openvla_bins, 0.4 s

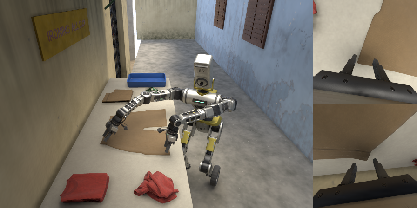R -357 232 1478, -58 80 18, 33 42 -85, 48. L 65 283 1369, -25 87 42, -5 -45 89, 48. Base. Camera 923, -1 -89 -45

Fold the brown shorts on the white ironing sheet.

122 147 135 128 128 128 111 128 147 137 128 128 128 111 128 128 128
